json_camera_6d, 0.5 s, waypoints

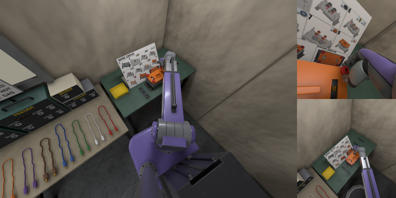R 132 -320 998, 0 51 86, -19 -84 50, 18, tips 8 32 121, 26 63 123, 5 66 123, -8 29 66, -17 31 57. Base. Camera 826, 0 -50 -86
{"arm": {"position": [0.132, -0.320, 0.998], "rotation": [-0.982, 0.162, -0.100, -0.190, -0.843, 0.502], "gripper": 0.018, "thumb": [0.008, 0.032, 0.121], "index": [0.026, 0.063, 0.123], "middle": [0.005, 0.066, 0.123], "ring": [-0.008, 0.029, 0.066], "little": [-0.017, 0.031, 0.057]}, "base": [0.000, 0.000, 0.000]}

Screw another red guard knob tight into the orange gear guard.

{"arm": {"position": [0.132, -0.320, 0.998], "rotation": [-0.923, -0.333, 0.193, 0.385, -0.796, 0.468], "gripper": 0.003, "thumb": [0.026, 0.055, 0.111], "index": [0.021, 0.050, 0.119], "middle": [0.005, 0.049, 0.116], "ring": [-0.008, 0.029, 0.064], "little": [-0.017, 0.031, 0.057]}, "base": [0.000, 0.000, -0.001]}
